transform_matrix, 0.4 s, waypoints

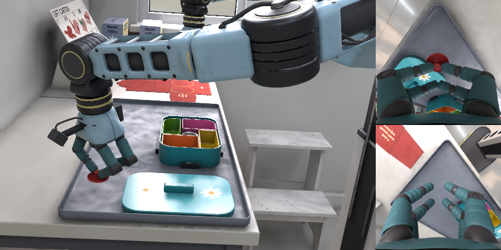R 379 -273 125, 0 0 -100, -70 71 0, 19, tips 18 -16 130, 19 19 131, -19 15 131, -19 -16 131. L 546 212 53, -12 -12 -99, 71 -70 0, 10, tips 19 12 109, 19 -15 109, -19 -7 108, -19 7 108. Base. Camera 447 908 422, -6 -93 -36, -100 4 6
right matrix: -0.709 -0.705 0.001 0.379 -0.705 0.709 0.002 -0.273 -0.002 0.000 -1.000 0.125; gripper: 0.019; thumb: 0.018 -0.016 0.130; index: 0.019 0.019 0.131; middle: -0.019 0.015 0.131; ring: -0.019 -0.016 0.131
left matrix: 0.695 0.709 -0.119 0.546 0.699 -0.705 -0.120 0.212 -0.169 0.000 -0.986 0.053; gripper: 0.010; thumb: 0.019 0.012 0.109; index: 0.019 -0.015 0.109; middle: -0.019 -0.007 0.108; ring: -0.019 0.007 0.108
base: 0.000 0.000 0.000

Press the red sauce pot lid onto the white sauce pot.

right matrix: -0.709 -0.705 0.002 0.379 -0.705 0.709 0.002 -0.273 -0.003 0.000 -1.000 0.125
left matrix: 0.622 0.775 -0.113 0.518 0.762 -0.632 -0.139 0.168 -0.179 0.000 -0.984 0.075; gripper: 0.000; thumb: 0.019 0.010 0.108; index: 0.019 -0.011 0.106; middle: -0.019 -0.005 0.108; ring: -0.019 0.005 0.107
